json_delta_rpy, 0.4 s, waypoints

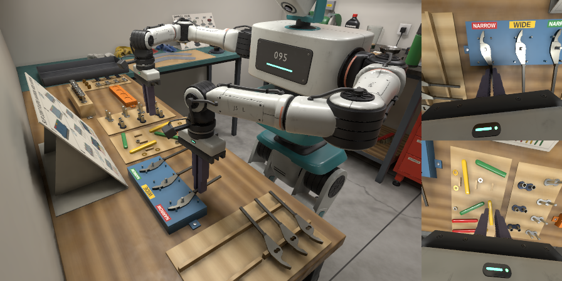R 422 -362 93, 0 0 -100, 0 -100 0, 18. L 474 58 43, 3 1 -100, 12 -99 0, 7. Base. Camera 763 508 521, -50 -69 -53, -81 58 1

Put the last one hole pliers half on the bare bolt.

{"right": {"position": {"x": 0.0, "y": 0.1, "z": 0.3}, "rotation": {"roll": 0.3, "pitch": 0.0, "yaw": 0.0}}, "left": {"position": {"x": -0.2, "y": 0.2, "z": -0.9}, "rotation": {"roll": -0.1, "pitch": 0.6, "yaw": 0.0}, "grip": 0.17}}
